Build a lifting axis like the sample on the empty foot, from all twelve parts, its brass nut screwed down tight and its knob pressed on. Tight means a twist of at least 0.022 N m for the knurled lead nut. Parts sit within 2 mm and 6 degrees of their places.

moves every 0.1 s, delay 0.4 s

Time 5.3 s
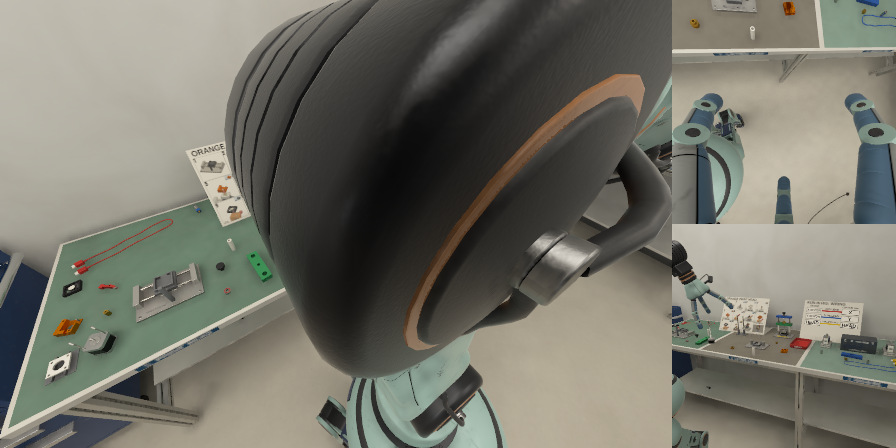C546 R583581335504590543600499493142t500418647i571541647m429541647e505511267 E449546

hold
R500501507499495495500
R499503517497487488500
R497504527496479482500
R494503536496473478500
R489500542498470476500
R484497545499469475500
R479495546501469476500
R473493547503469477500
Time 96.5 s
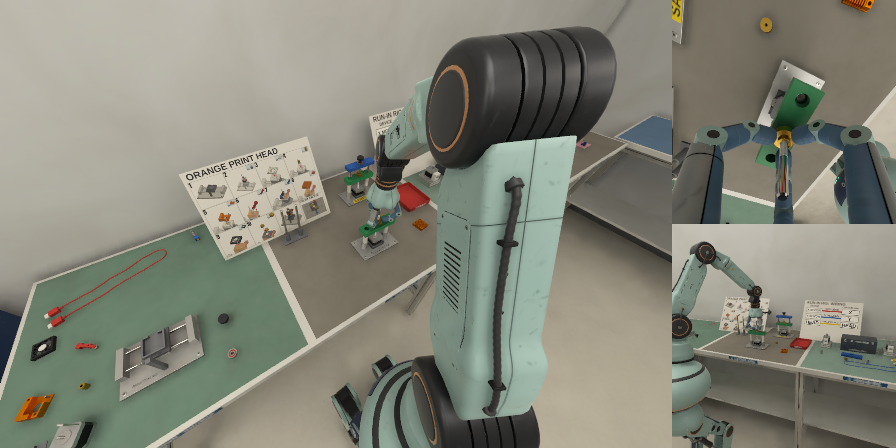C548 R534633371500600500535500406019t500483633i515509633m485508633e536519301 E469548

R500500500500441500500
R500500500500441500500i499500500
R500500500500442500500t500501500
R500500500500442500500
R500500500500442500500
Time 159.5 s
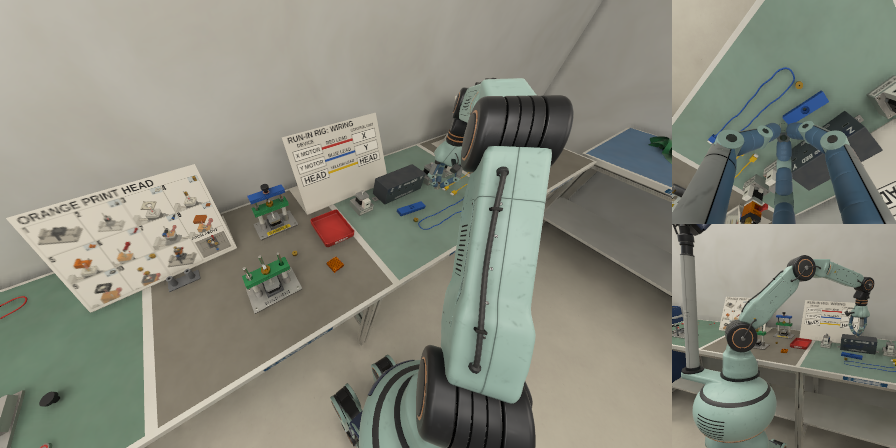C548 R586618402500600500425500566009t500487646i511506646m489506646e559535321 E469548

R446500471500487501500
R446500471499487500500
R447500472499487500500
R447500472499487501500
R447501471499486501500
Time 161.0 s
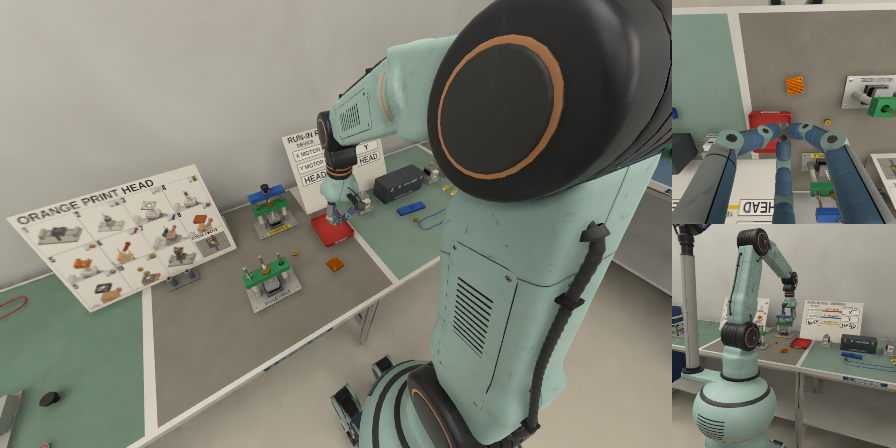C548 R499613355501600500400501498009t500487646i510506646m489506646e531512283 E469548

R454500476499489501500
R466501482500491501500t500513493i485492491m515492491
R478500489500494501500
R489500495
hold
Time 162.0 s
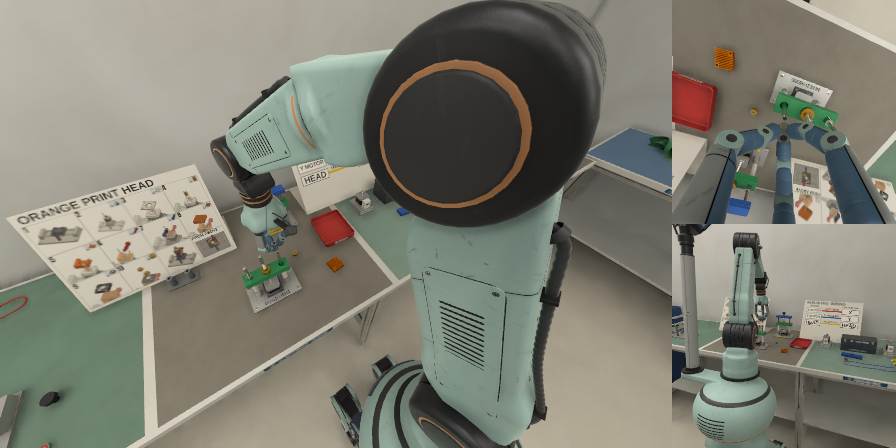C548 R461613334500600500407500465009t500487646i510506646m489506646e521514282 E469548

R502503498499500500500
R503507496498500499500
R502507497
R501506498
R501505499
R500503500
R499502501
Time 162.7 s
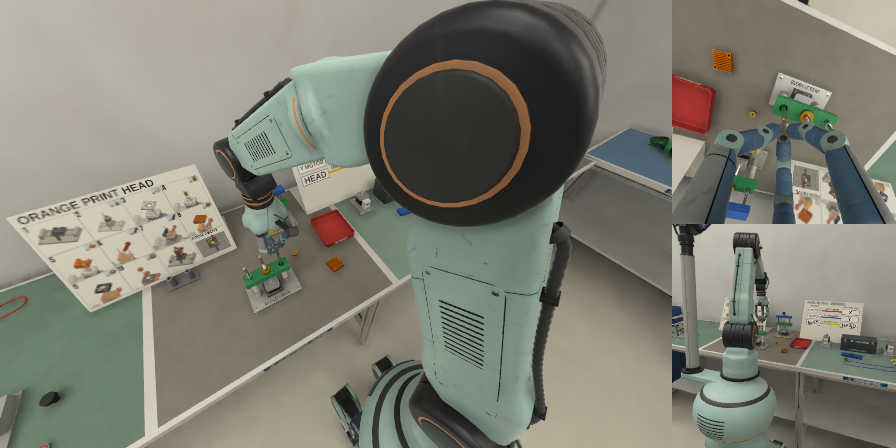C548 R461615333500600498406500465009t500487646i510506646m489506646e521514283 E469548

R499502501
R499502501
R500502500
R501502500
R501502500
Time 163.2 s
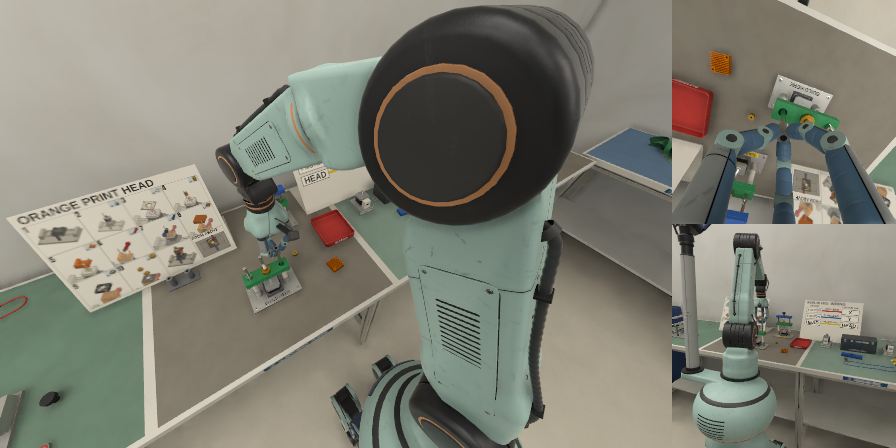C548 R461617333501600498406500465009t500487646i510506646m489506646e520514283 E469548

hold
hold
hold
R500507500
R500514500
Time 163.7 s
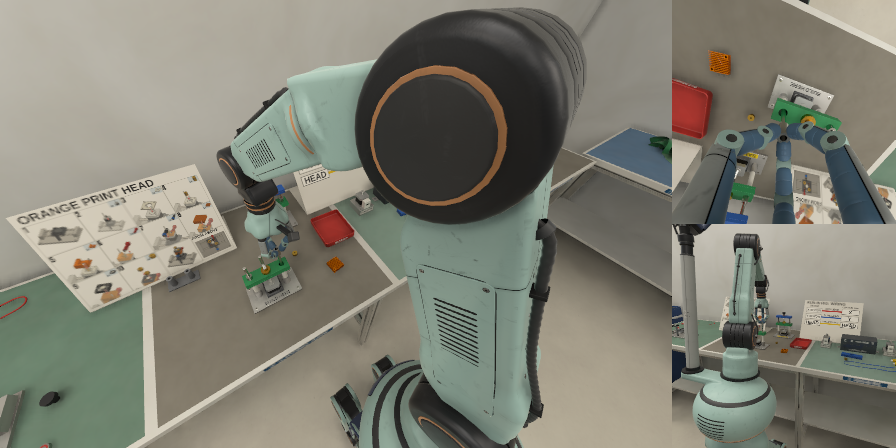C548 R462618333501600498406500465009t500487646i510506646m489506646e520514284 E469548

R500519501
R500520501
R500518500
R500513500
hold
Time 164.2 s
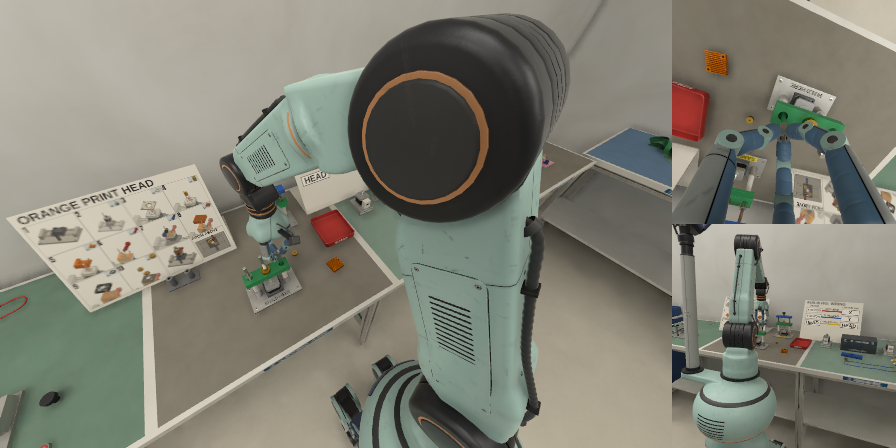C548 R462622333501600498406500465009t500487646i510506646m489506646e519515284 E469548

R500502500
hold
hold
hold
hold
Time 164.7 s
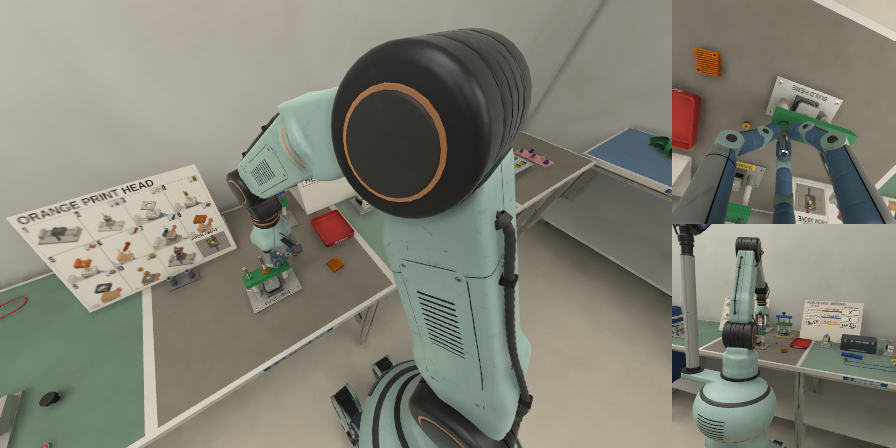C548 R462629333501600498406500465009t500487646i510506646m489506646e516517287 E469548

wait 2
R500501500
hold
R500502500
hold
R500502500
R500502500
R500502500
hold
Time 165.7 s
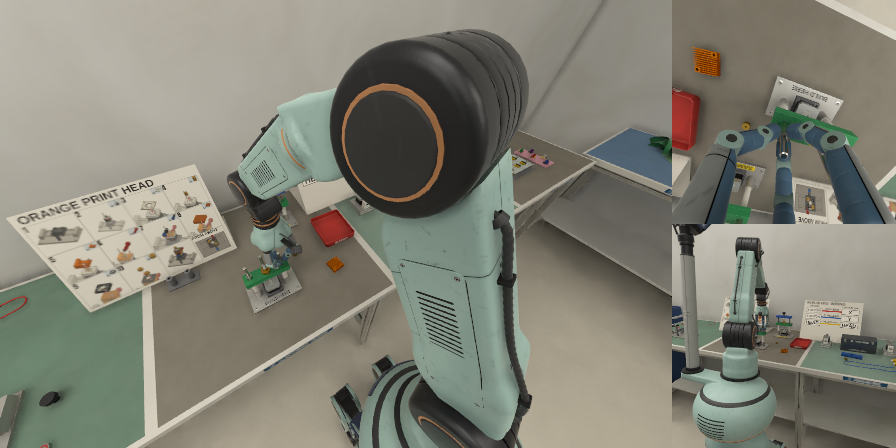C548 R462630333501600498406500465009t500487646i510506646m489506646e516517287 E469548

hold
hold
R500503500i485491491m516492491
R500505500t500510495i489493493m512494493
R500504500t500503498i496498498m504498498
R500502500t500499500i501501500m499500500
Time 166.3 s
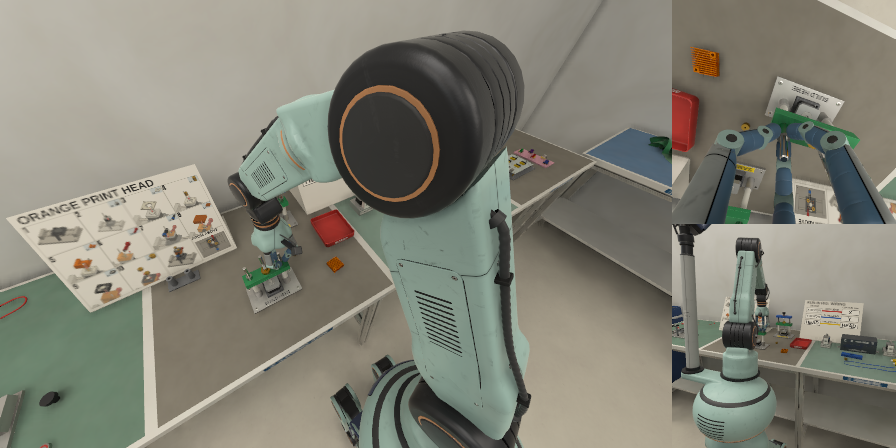C548 R462630333501600498406500465009t500487646i510506646m489506646e515517288 E469548

Rt500497500i502502500m497501500
Rt500495500i504502500m496502500
Rt500492500i507504500m493504500
Rt500495500m495503500
Ri504502500
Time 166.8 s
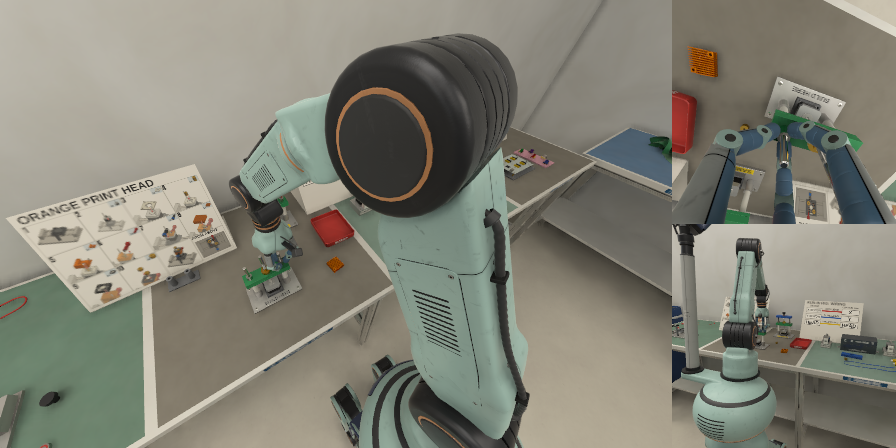C548 R462632333501600498406500465012t500486646i512507647m488507647e515518288 E469548

hold
R500498500
R500490500
R500480500
R500471500
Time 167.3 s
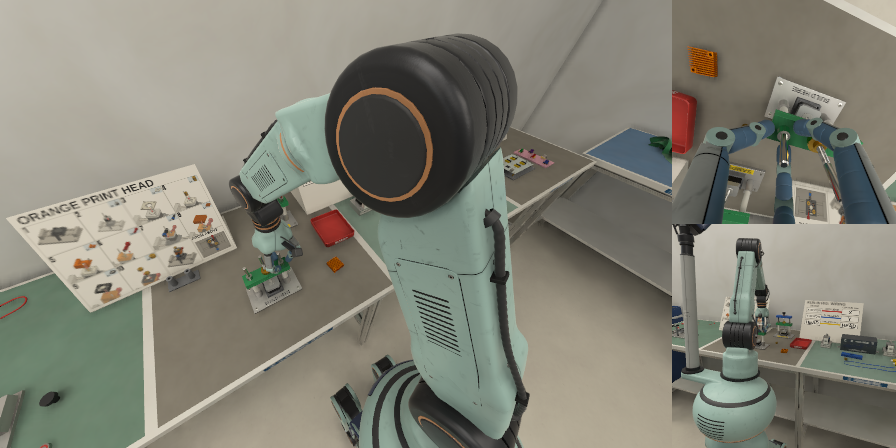C548 R462632333501600498406500465026t500479646i519511647m482510646e515518288 E469548

R501466501t500493501i505503500m495503500
R503470503501501500500t500481501i516509500m484509500
R506479507502503501500t500479500i518511500m482510500
R511484520505507504500m486508500
R515486534507511507500
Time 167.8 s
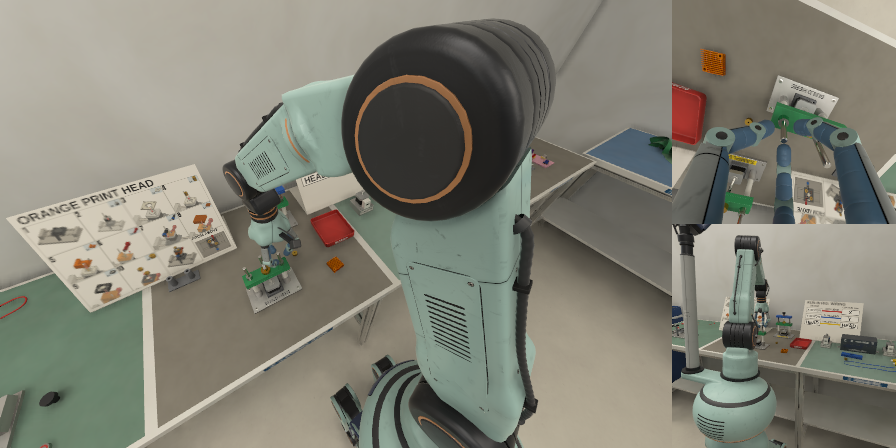C548 R462622333501600498406500465027t500479646i519511647m481511646e518516285 E469548

R515490549511513511500
R512493559515514513500
R513492565518514514500
R515489567520513513500
R519485566521513512500
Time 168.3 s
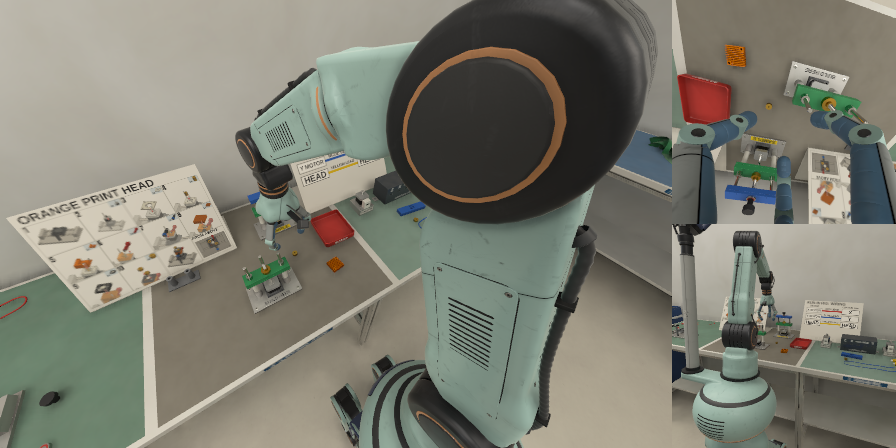C548 R467611348491599510403493479069t500457646i537522647m463521647e525512282 E469548

R523483564521513511500
R529481562521513510500
R534481559519513509500
R541483555516514507500
R548488551513514505500
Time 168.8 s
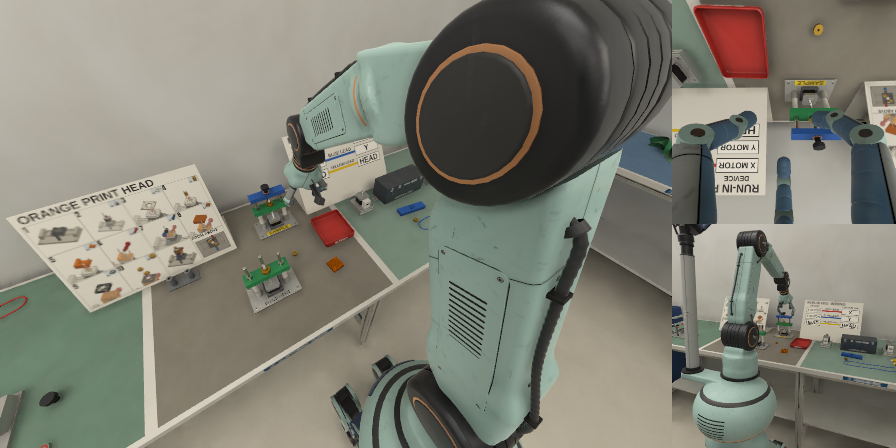C548 R476604384476585546404474497070t500457646i537522647m463521647e528513286 E469548

R555494545509515504500
R561501539505515503500
R564504536503516502500
R565506535501516502500
R566509532499516503500
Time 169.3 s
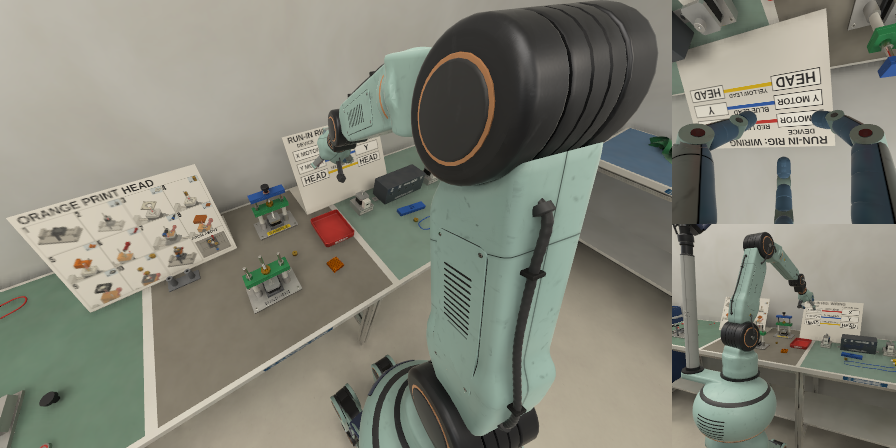C548 R496596411480568570408462511070t500457646i537522647m463521647e531514291 E469548

R567514527497516503500
R565523516490517503500
R561532503483517503500
R555536492478516504500
R547536484476514505500
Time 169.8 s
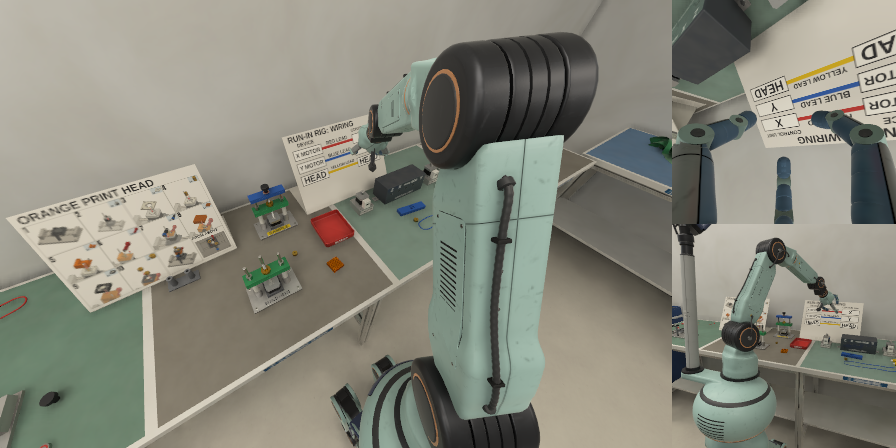C548 R531599430498567575417457536070t500457646i537522647m463521647e536520302 E469548

R538533478475514506500
R532530475474514507500
R528528474475514508500
R525529476476514508500
R521533484481512507500
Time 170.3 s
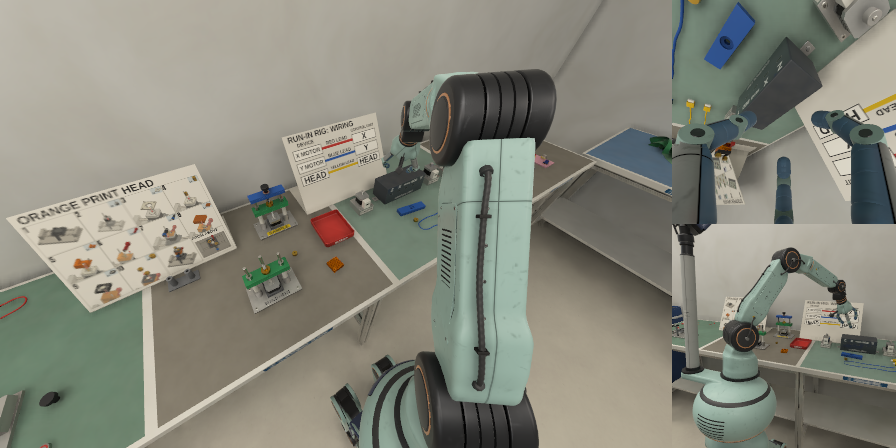C548 R561617426509589545435471570070t500457646i537522647m463521647e544529316 E469548

R518537493486510505500
R511532499493506503500
R505523501498503501500
R501511500
hold
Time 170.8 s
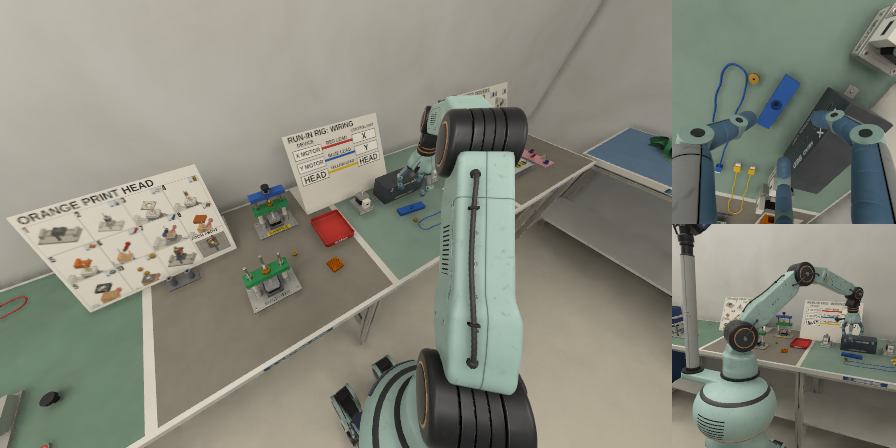C548 R575636414501600502459499591070t500457646i537522647m463521647e556547331 E469548

hold
hold
hold
hold
R500508505
R501517509500499500500
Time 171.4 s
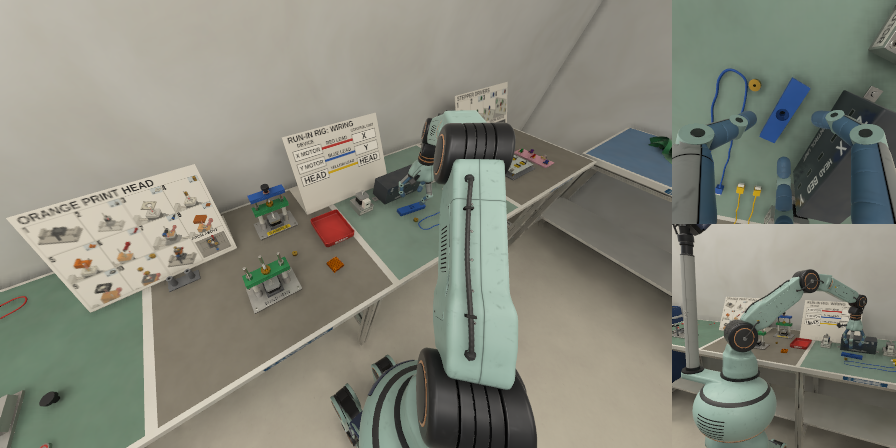C548 R577642414500600500462500592070t500457646i537522647m463521647e557550334 E469548

R501528507
R501533502
R500530500
R500521500t500505500i496497500m504498500
R500512500
Ri496497500m504498500
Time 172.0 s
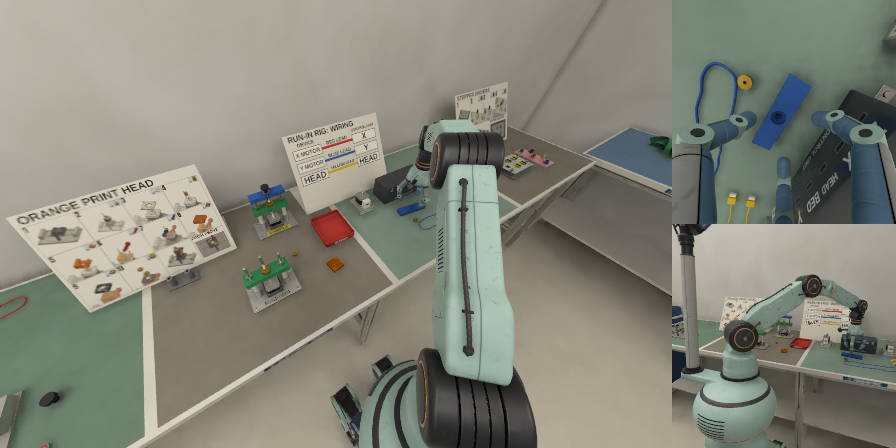C548 R577653416500600499461501592070t500457646i537522647m463521647e558558337 E469548

Rt500505500i495497500m504498500
R500500500m504498500
Rt500504500i495497500m504498500
Rt500504500i495497500m504497500
Rt500504500i495498500m504497500
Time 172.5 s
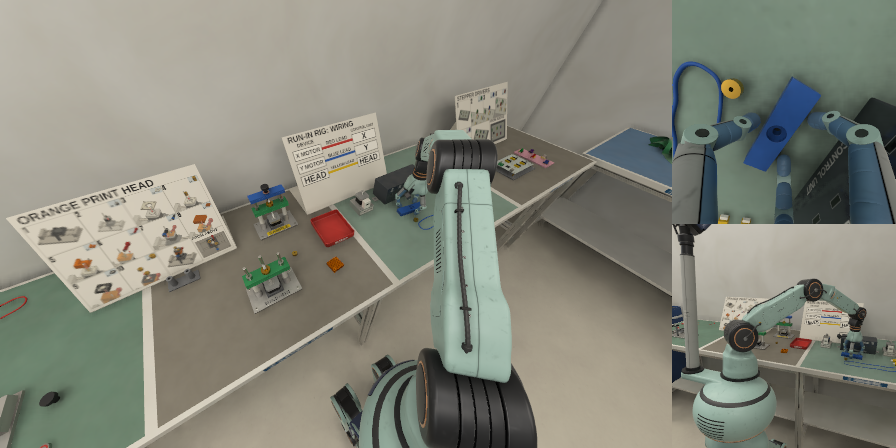C548 R577659416500600500461500592061t500461646i534519647m466519647e558560339 E469548

Rt500504500i495498500m504498500
Rt500504500i495497500m504498500
Rt500499500i495497500m504498500
Rt500499500i500499500m504497500
Rm505497500
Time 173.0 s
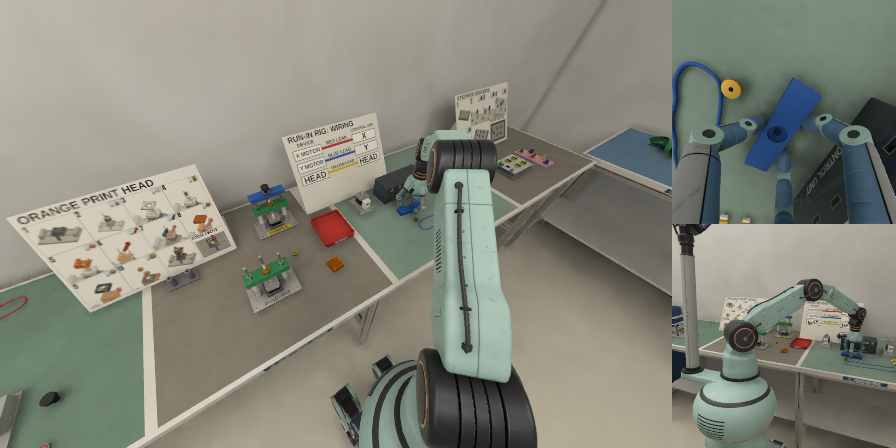C548 R577659416500600500461500592046t500468646i526515647m473515647e558560339 E469548

Rm505497500
Rm505497500
Rm505496500
Rm506496499
Rm503497499
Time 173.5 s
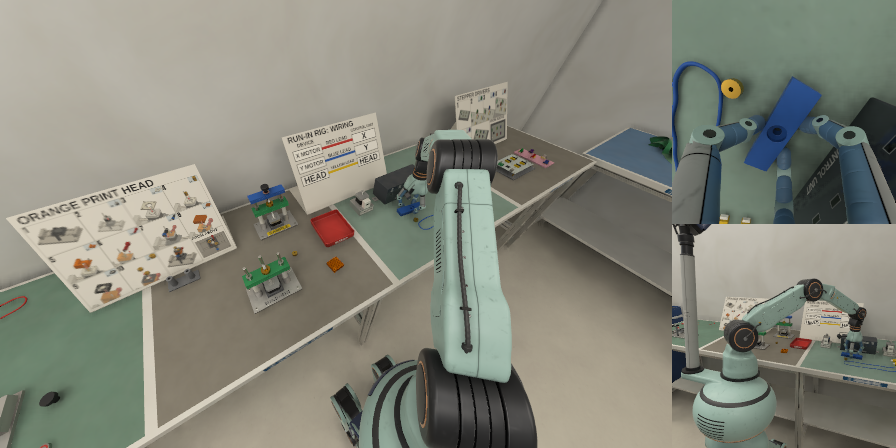C548 R577659416500600500461500592042t500467647i524514647m477514647e558560339 E469548

Rt500509498i489494496m511493495
Rt500518494i479488490m519488489
R500499500t500524490i473485484m526483482
R500490500i482488489m521482484
R500479500t500526489i491487494m512483490
R499464499t500524490i496487496m506482493
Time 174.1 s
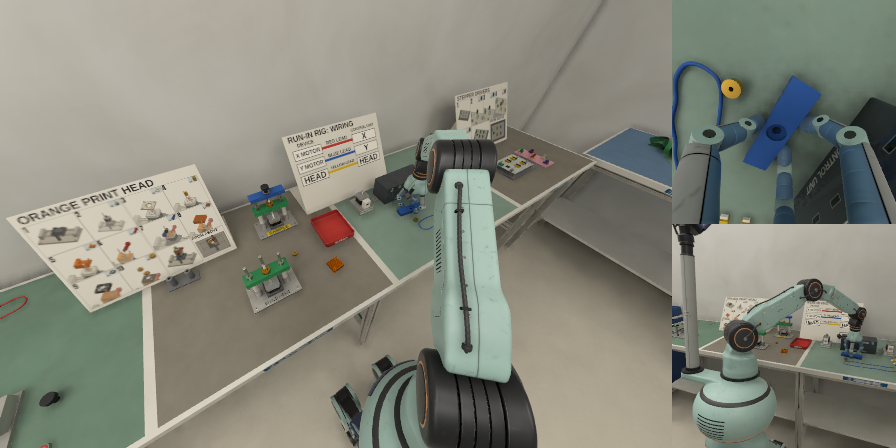C548 R577659416500600500461500592038t500467647i523513646m482512647e558560339 E469548

R498453498i496486496m505481493
R494446496
R488444493i497485495m505480492
R480446488t500525490m504479492
R474450484499499500500i498485495
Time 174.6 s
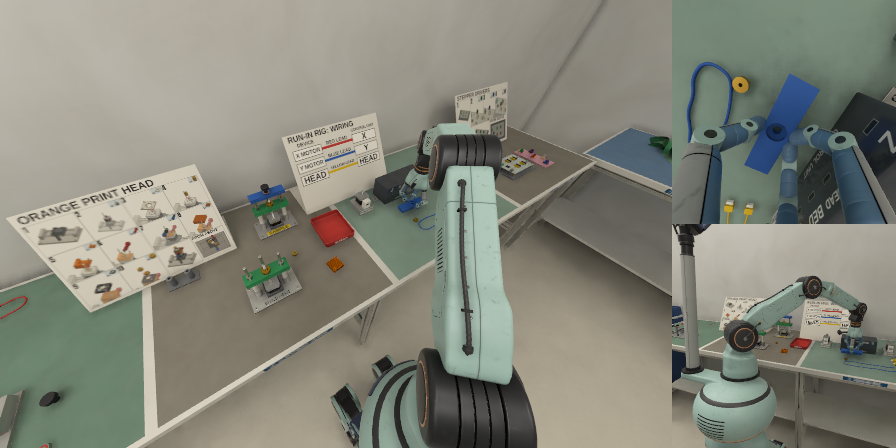C548 R577650416500600500461500592022t500469646i508510641m495511642e558556337 E469548

R466457479t500525489i499485495m502479493
R460465476499499500500
R455473473500498500500t500526489i500485496m501479494
R452480471i501485497m500479494
R450487469499499501500
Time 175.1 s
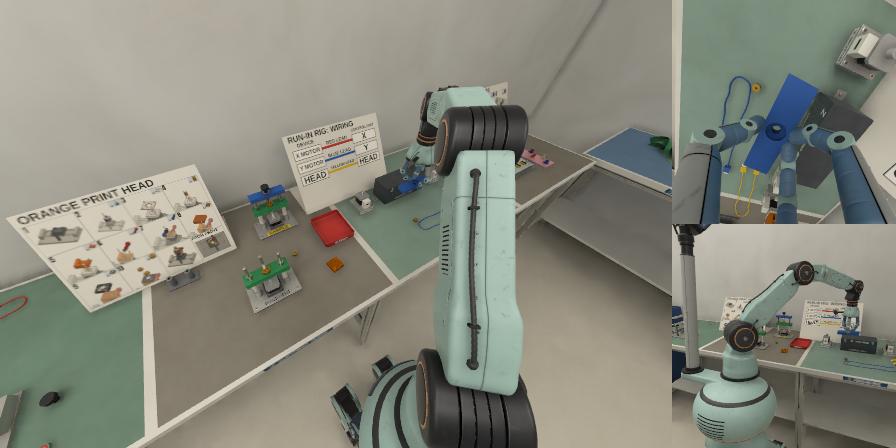C548 R567619410501600500460500592021t500468647i509509642m494510642e550537324 E469548

R450493469499499501500i502484497
R449497469499498500500
R449499469499498500500
R449500469
R449500470499499501500
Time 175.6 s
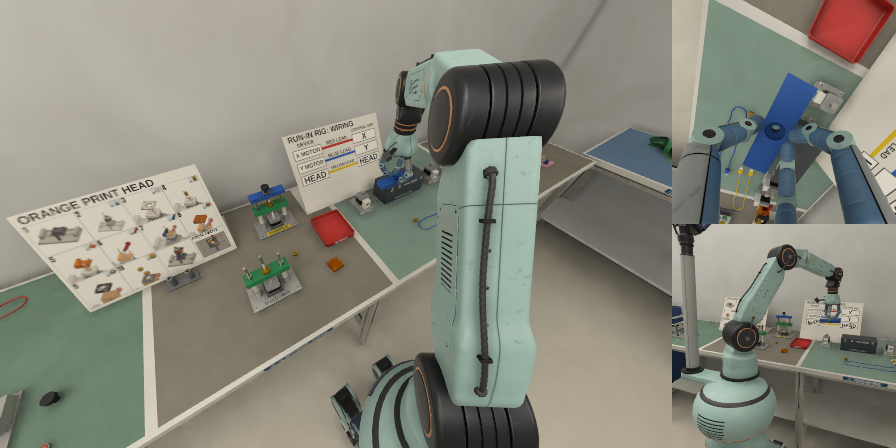C548 R544608397501600501458500591021t500467647i509508642m494509643e541525311 E469548

R449500469499498501500t500528488i502484496m499480494
R450501469500498501500
R449501469500498501500
R449500469
R449500469499499501500
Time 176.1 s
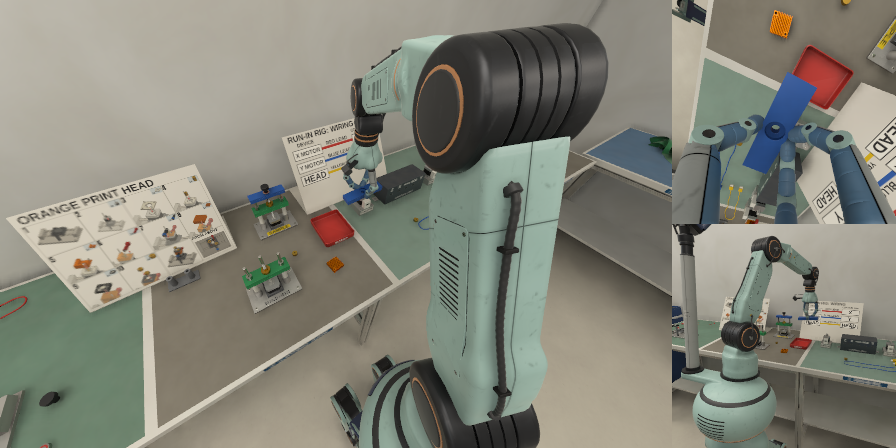C548 R514607378501600500455501590022t500467647i510508643m494509643e531517296 E469548

R450500470499498501500
R449500470
R449500469
R449501469499498501500
R449502470
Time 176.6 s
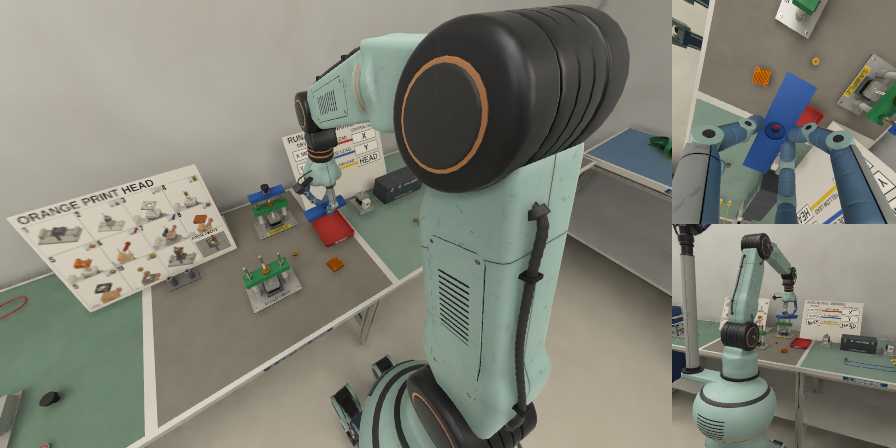C548 R486607361501600500453500588022t500467647i510508643m494509643e525515289 E469548

R453505472
R459508476500499501500
R471510483
R484510490
R494506496
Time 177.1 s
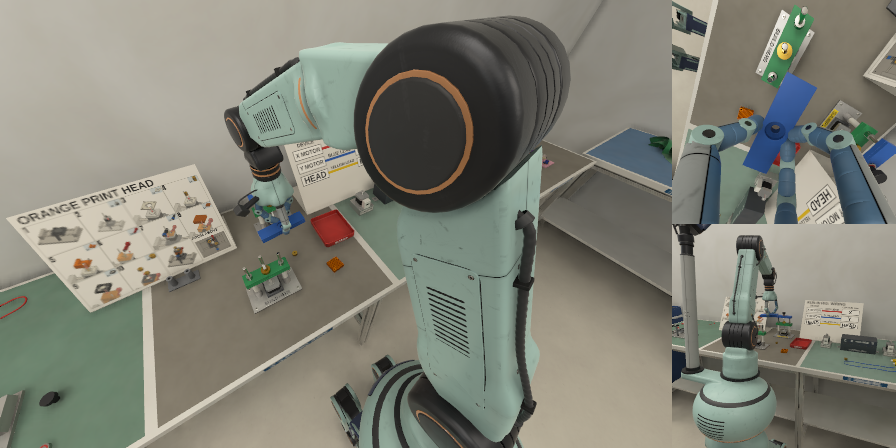C548 R461608346501600500450500587022t500467647i510508643m494509643e519516287 E469548

R498503499
hold
hold
hold
R501499500500499500500
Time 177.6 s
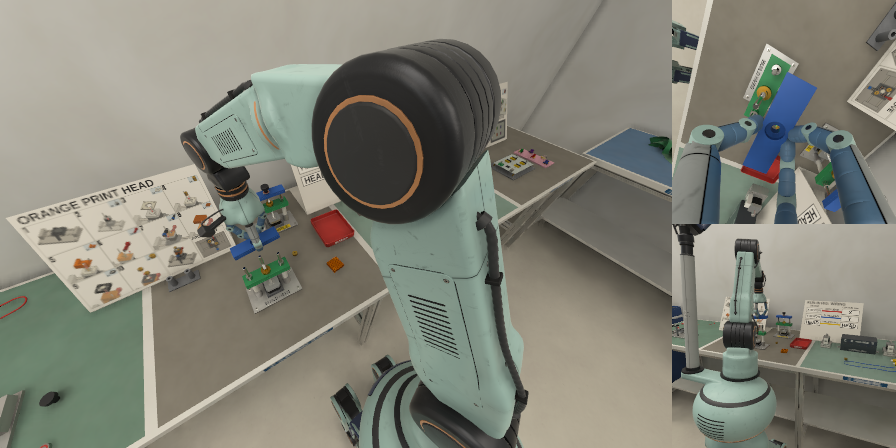C548 R448612337500600500450500586022t500467647i510508643m494509643e512518287 E469548

hold
R500500500
hold
hold
hold
hold
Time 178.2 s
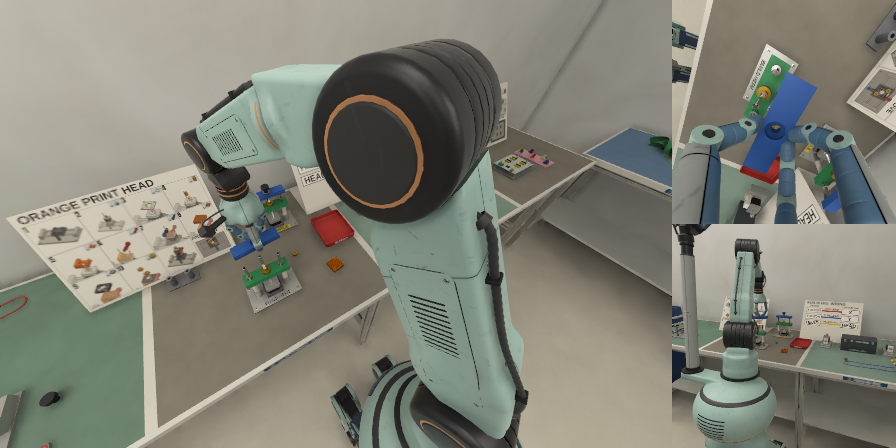C548 R448612337500600500449500586022t500467647i510508643m494509643e512518287 E469548

hold
R504500492497502502500
R508501485494504503500
R509503484494503503500
R507505487496502502500
R503507493498502501500
R501508498499501500500
R500506500
hold
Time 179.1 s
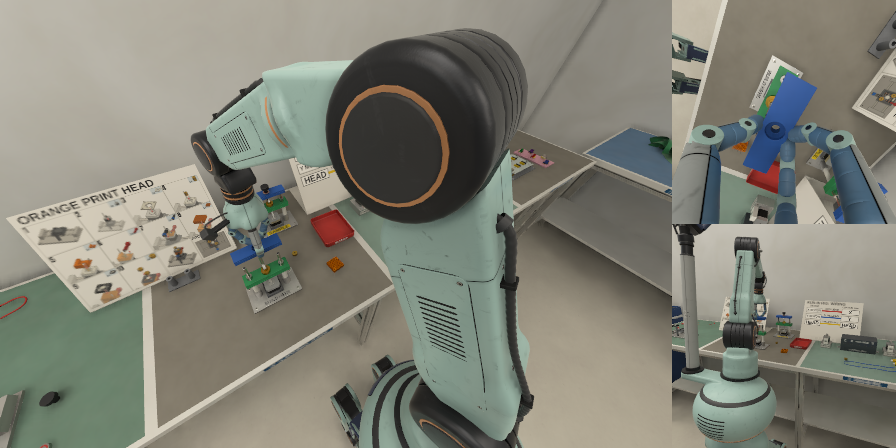C548 R450613332497600494452504588022t500467647i510508643m494509643e515516286 E469548

hold
hold
R500505501
R500511501
R500512500
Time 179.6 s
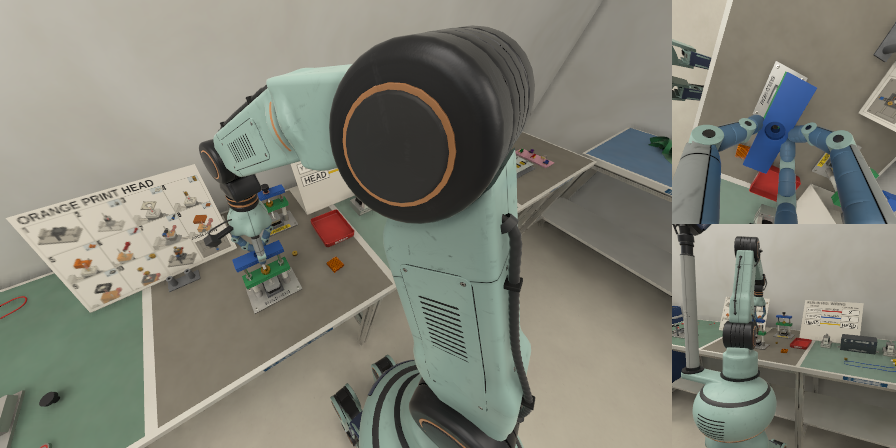C548 R451616330496600492454505588022t500467647i510508643m494509643e516516286 E469548

R500509500
R500505500
hold
hold
hold
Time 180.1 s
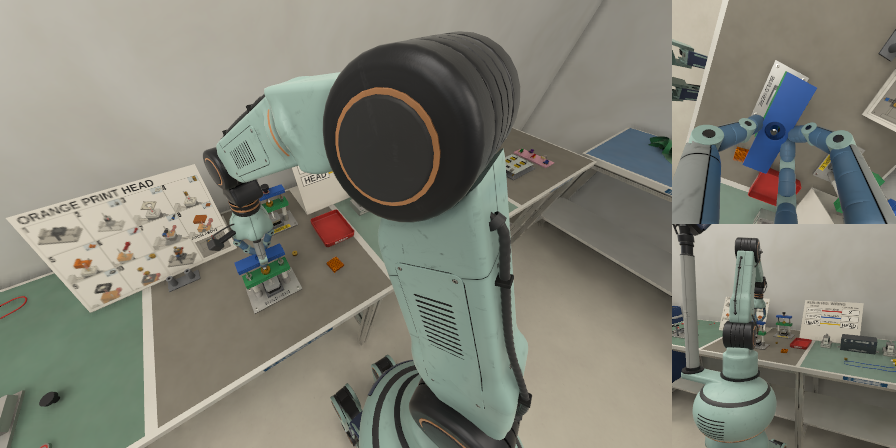C548 R451620331496600492454505588022t500467647i510508643m494509643e514517287 E469548

R500501500
R500503500t500522492i499491498m501488497
R500503500t500508498i500496499m500496499
R500502500t500499500i501500500m499500500
Rt500497500i503501500m497501500
Rt500495499i505502500m495502500
Rt500489499i521510502m475511502
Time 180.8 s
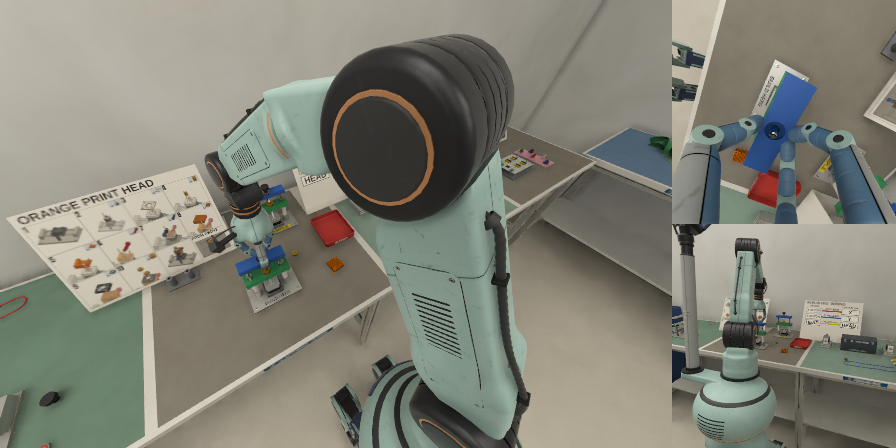C548 R451621331496600492454505588022t500467647i510508643m494509643e514518287 E469548

Ri521510503m474510502
Rt500497500i516508503m481507502
Rt500505501m492502502
Rt500508500i503501501
Rm499500501
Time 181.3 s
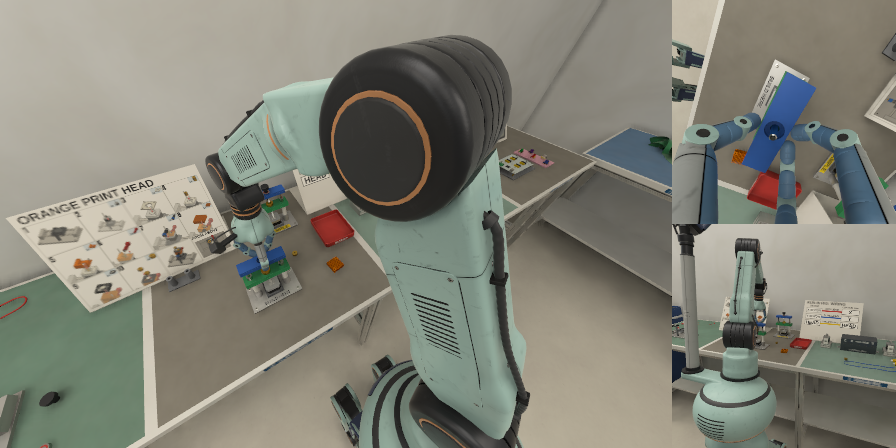C548 R451622331496600492454505588045t500457646i521514644m481515645e514518287 E469548

Rm499500500
Rt500494502i506503502m494503502
Rt500483504i518510504m482510504
Rt500468503i527515503m470517502
Rt500466499i532518498m468518498
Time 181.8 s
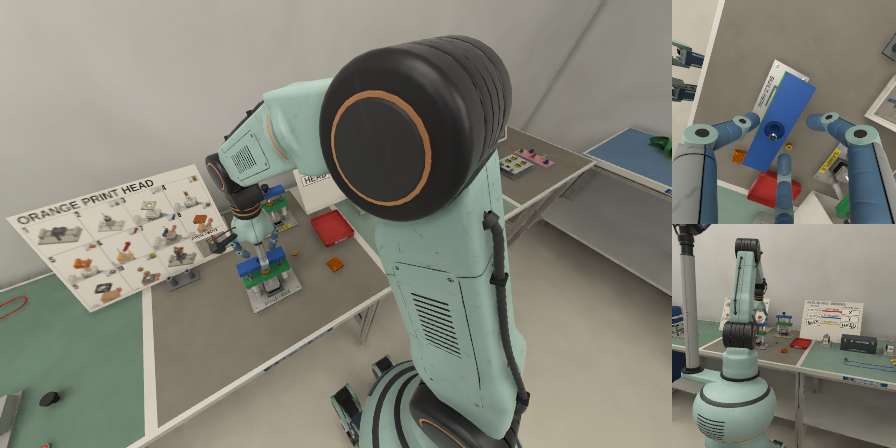C548 R451622331496600492454505588060t500461646i532519646m468519647e514518287 E469548

Rt500474497i523513496
hold
Rt500494498
Rm498501499
R500499500
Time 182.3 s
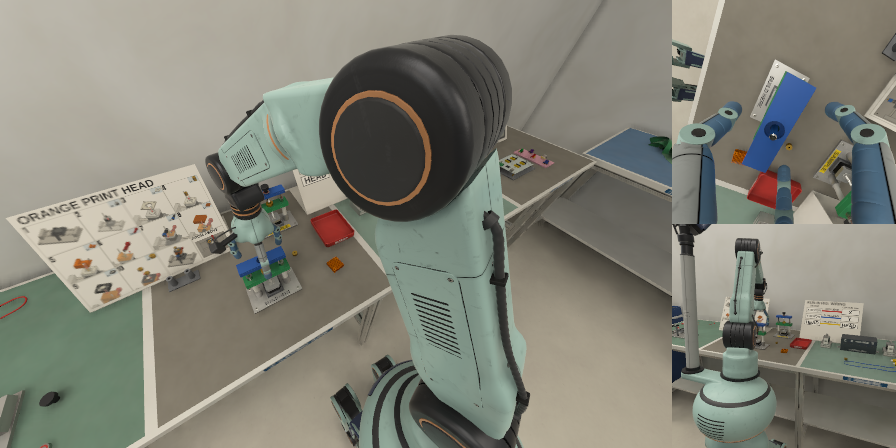C548 R451622331496600492454505588119t500432650i558533650m440534650e514518287 E469548

R500491500
R500482500
R500479499504500498500
R498479498507500497500t500506500i495497500m505497500
R493476496507498500500t500513500i490494500m510494500
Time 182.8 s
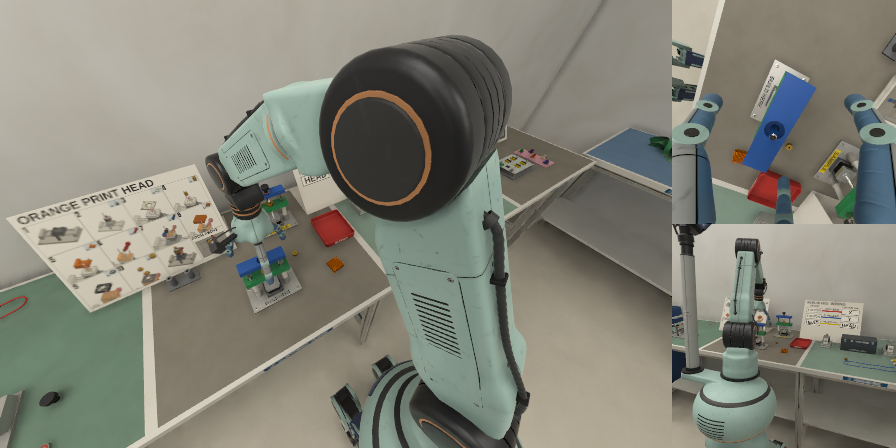C548 R451622331496600492454505588142t500418647i570541647m429541647e514518287 E469548

R485473496507497505500t500512500i490494500m510494500
R471473494509494513500t500510500i491495500m509495500
R459473491510492519500t500506500i490495500m509495500
R453475489511492522500t500505500i490494500m510495500
R451476488512492524500t500505500i491494500m509495500
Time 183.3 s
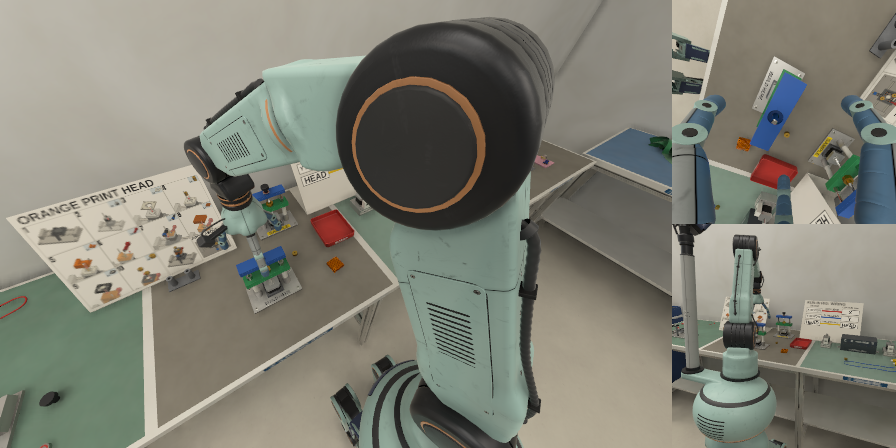C548 R450611330497600500453499588135t500424647i565538647m434538647e517515283 E469548

R451475485512492526500t500506500i491494500m509495500
R453474482511492526500t500508500i490494500m509494500
R457473477511492525500t500508500i490495500m510494500
R461474472510492523500t500508499i490495495m510494497
R471482467507491518500t500508500i490494491m510494493
